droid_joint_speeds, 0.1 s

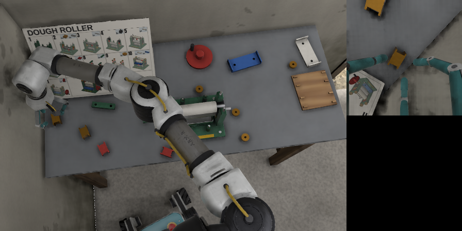R joints 81 -2 -88 42 -93 75 142, 648 169 63, 3 19 -98, 15 97 19, 53, tips 0 -45 200, 23 13 199, -23 13 199. Torso joints 370. Base. Camera 108 -70 1179, 28 -14 -95, -46 -89 0

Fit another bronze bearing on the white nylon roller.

[-0.11, -0.05, -0.03, -0.14, -0.03, -0.11, -0.10, 0.70, 0.000, 0.000, 0.000, 0.000, 0.000, 0.000, 0.000, 0.000, 0.000, 0.000, 0.000, 0.000, 0.00]
